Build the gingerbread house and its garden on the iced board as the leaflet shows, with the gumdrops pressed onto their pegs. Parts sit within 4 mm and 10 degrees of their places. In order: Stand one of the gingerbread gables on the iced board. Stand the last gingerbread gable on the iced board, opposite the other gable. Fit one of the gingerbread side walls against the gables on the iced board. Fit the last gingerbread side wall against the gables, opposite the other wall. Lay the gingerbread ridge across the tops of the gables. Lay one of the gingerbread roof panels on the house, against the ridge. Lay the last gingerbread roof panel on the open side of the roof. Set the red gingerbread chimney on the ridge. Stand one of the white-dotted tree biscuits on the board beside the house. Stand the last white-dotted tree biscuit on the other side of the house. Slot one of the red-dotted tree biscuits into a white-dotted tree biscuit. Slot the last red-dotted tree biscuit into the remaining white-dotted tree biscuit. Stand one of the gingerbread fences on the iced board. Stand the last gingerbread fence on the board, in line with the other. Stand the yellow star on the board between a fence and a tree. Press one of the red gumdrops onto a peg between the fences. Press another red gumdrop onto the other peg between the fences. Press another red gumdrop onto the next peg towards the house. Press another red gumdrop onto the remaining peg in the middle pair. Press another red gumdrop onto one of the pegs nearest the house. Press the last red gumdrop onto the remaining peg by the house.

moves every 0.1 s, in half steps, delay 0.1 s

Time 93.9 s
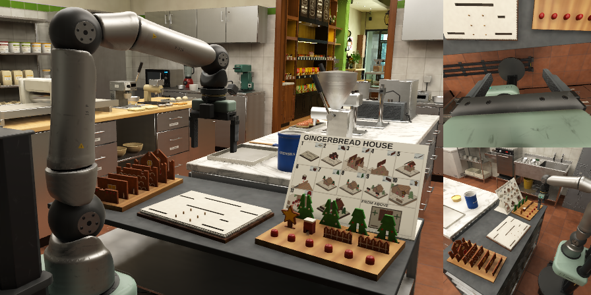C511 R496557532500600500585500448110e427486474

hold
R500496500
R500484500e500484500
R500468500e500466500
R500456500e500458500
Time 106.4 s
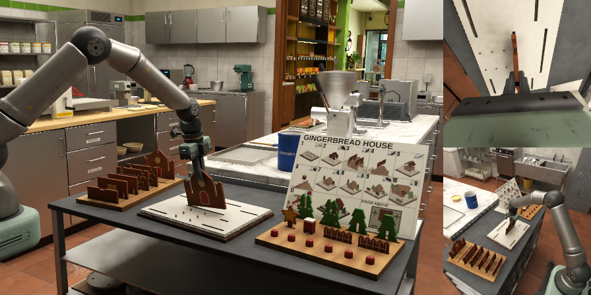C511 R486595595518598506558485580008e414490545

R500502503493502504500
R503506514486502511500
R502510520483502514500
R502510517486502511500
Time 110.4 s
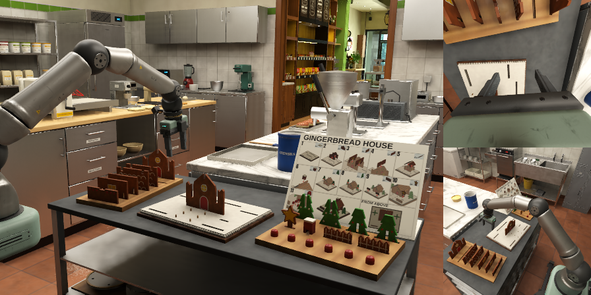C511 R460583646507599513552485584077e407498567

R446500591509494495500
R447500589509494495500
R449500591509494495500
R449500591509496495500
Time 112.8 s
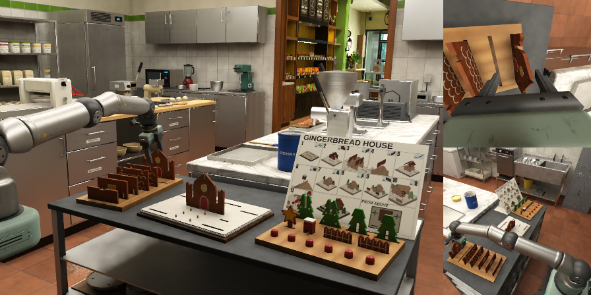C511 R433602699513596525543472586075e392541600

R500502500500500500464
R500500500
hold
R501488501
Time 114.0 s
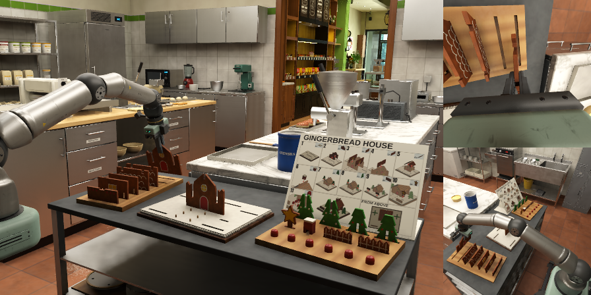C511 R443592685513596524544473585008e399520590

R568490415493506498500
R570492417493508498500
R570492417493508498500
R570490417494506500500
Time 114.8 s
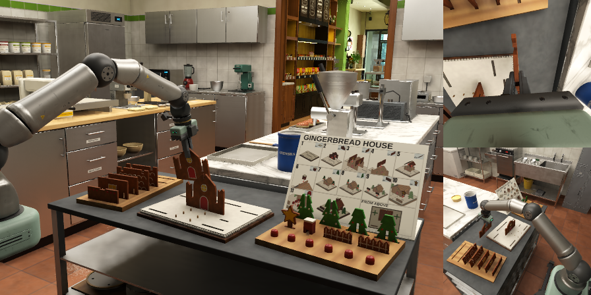C511 R474588647517598513552480583008e412506570

R570492417493506498500
R567492417494506500500
R568496418496506498500
R562504426496504498500
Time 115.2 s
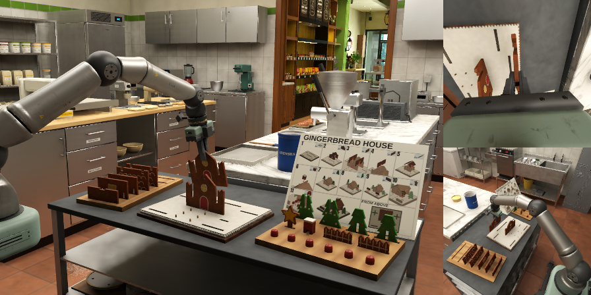C511 R490587629518598508557483581008e417505562

R548514443
R529516464
R513512482
R504506496
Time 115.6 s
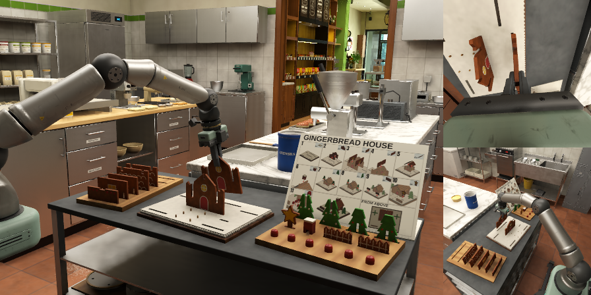C511 R500589615518598506558485580008e422507557

R500504500
hold
hold
hold
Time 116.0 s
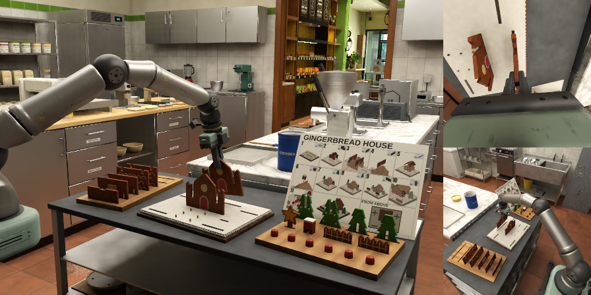C511 R501590615518598506558485580008e423507557

hold
hold
R500516500
R503530500
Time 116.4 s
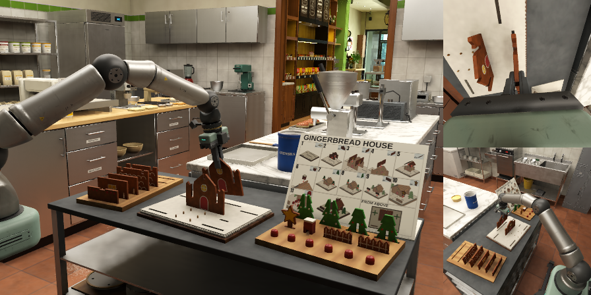C511 R501590615518598506558484580008e423507557

R503528500
R500516500
R496508496
R494504494
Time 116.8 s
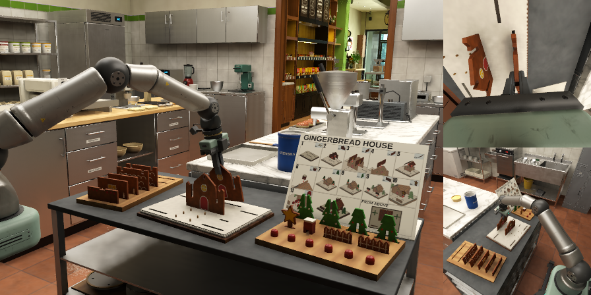C511 R501596615518598506558485580008e424509557

R500504503493502504500
R503506514486502511500
R504510521483502514500
R504510518487502512500
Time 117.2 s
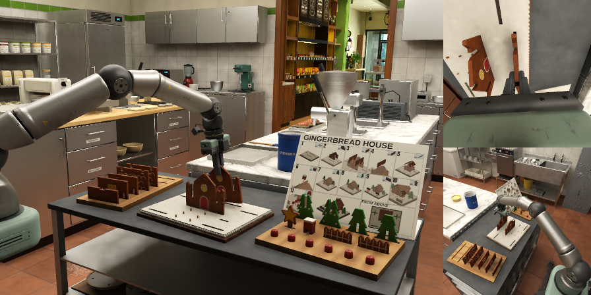C511 R501597617513599499560493580008e425514560

R503510511494500511500
R504510502503500509500
R507508496507500507500
R509508495507500507500
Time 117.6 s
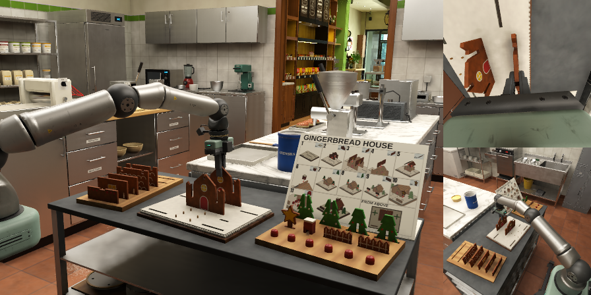C511 R502599618505600496560500580008e428528565

R507508496504500507500
R504504496504500504500
R503502497503500503500
hold
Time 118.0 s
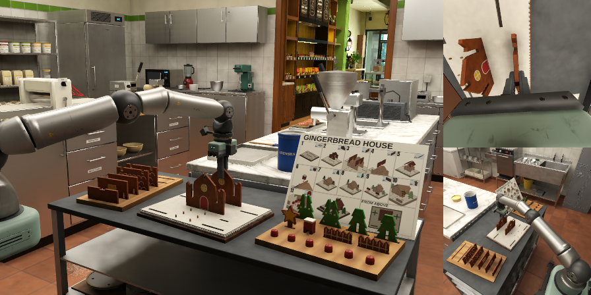C511 R503600617500600500560500580008e431532564

hold
hold
R500502500500500500514
hold
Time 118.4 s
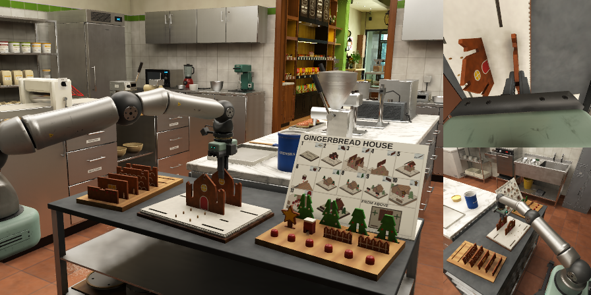C511 R503600617500600500560500580013e431533564

hold
hold
R500486500
R500464500
R496452501
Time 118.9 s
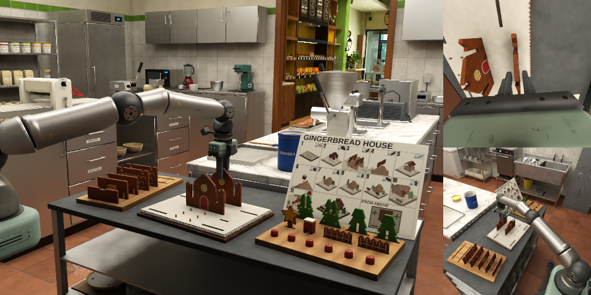C511 R503599617500600500560500580022e431533564

R486454503
R465462506
R437470513
R413480517500496500503
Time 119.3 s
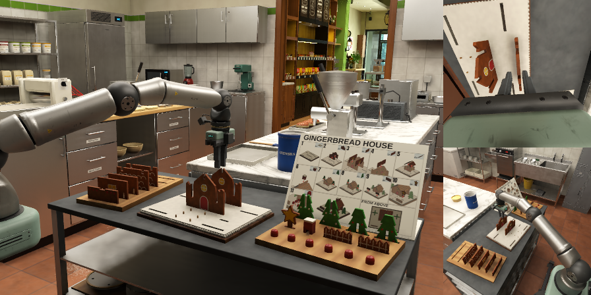C511 R500590618500600500560500580022e428524563

R401492518500494500500
R396500519500494500500
R395506520500494500500
R396510519499494501500
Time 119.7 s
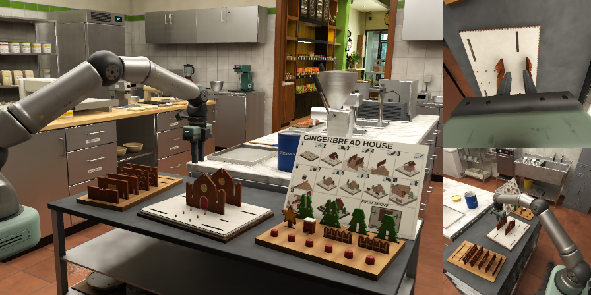C511 R479587622501600500557500582025e417503560

R395512518499492501500
R396514519500492500500
R395512520501494501500
R395512520500494503500
